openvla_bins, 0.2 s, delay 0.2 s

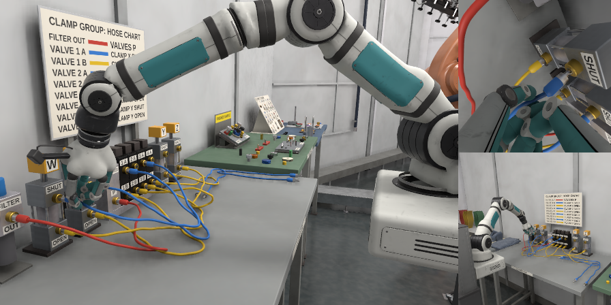R -316 103 742, -33 84 43, 28 -35 90, 16, tips 0 -11 148, -20 6 93, 16 22 147, -7 8 148, 12 4 124. Base. Camera 393, 1 -98 -22

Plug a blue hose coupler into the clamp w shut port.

127 128 128 128 128 128 20 128 126 129 128 128 128 128 128 128 127 130 129 128 128 128 128 128 128
